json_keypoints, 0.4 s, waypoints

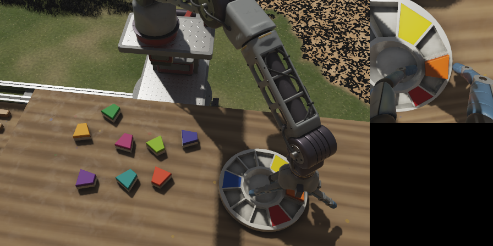R 862 472 876, 0 10 -100, 8 99 10, 69, tips 18 -34 142, 18 51 147, -18 103 128, -18 -104 128. Camera 1249 227 1716, -57 -7 -82, -12 99 0
{"arm": {"points": [862.1, 461.0, 995.5, 859.0, 428.0, 871.7, 866.0, 516.7, 880.2], "thumb": [18.4, -34.1, 141.9], "index": [18.4, 51.3, 146.9], "middle": [-18.4, 103.5, 128.3], "ring": [-18.4, -103.7, 128.1]}}

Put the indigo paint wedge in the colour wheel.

{"arm": {"points": [855.3, 448.0, 1027.6, 852.3, 415.9, 904.4, 858.0, 500.8, 911.7], "thumb": [18.4, -30.4, 140.3], "index": [18.4, 51.0, 146.9], "middle": [-18.4, 104.2, 127.5], "ring": [-18.4, -103.8, 128.0]}}
